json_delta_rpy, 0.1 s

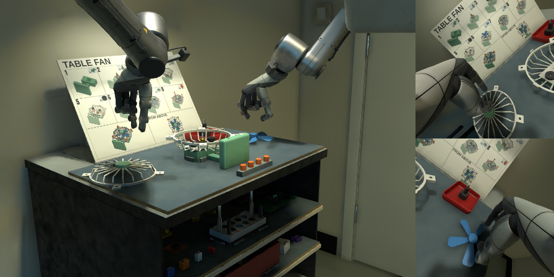R 663 -261 73, 0 0 -100, 99 13 0, 25, tips 15 21 123, 17 78 124, 7 47 80, -11 44 71. L 638 158 126, 0 -1 -100, -100 7 0, 14, tips 15 -30 134, 16 -72 135, 7 -47 78, -11 -44 71. Camera -245 675 346, 75 -62 -25, -64 -77 -2

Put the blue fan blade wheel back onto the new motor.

{"right": {"grip": 0.23, "thumb": {"thumb_x": 0.2, "thumb_y": 2.2, "thumb_z": 0.1}, "index": {"index_x": 0.0, "index_y": 3.0, "index_z": 1.0}}, "left": {"position": {"x": 1.3, "y": 12.7, "z": -3.3}, "rotation": {"roll": -0.3, "pitch": 0.2, "yaw": 2.9}, "middle": {"middle_x": 0.1, "middle_y": 0.4, "middle_z": 1.0}}}
